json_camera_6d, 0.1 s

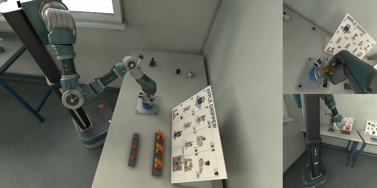R 42 -11 916, -1 62 79, 91 32 -24, 17, tips 16 25 124, 14 69 125, 6 45 63, -10 43 56, -22 42 51. Base. Camera 1653, -1 -61 -79
{"arm": {"position": [0.042, -0.011, 0.916], "rotation": [0.404, -0.719, 0.566, 0.915, 0.322, -0.245], "gripper": 0.017, "thumb": [0.016, 0.025, 0.124], "index": [0.014, 0.069, 0.125], "middle": [0.006, 0.045, 0.063], "ring": [-0.010, 0.043, 0.056], "little": [-0.022, 0.042, 0.051]}, "base": [0.000, 0.000, 0.000]}

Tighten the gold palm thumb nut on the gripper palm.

{"arm": {"position": [0.041, -0.011, 0.915], "rotation": [-0.072, -0.787, 0.613, 0.997, -0.059, 0.042], "gripper": 0.018, "thumb": [0.015, 0.024, 0.124], "index": [0.014, 0.070, 0.125], "middle": [0.006, 0.044, 0.067], "ring": [-0.010, 0.043, 0.059], "little": [-0.021, 0.041, 0.052]}, "base": [0.000, 0.000, 0.000]}
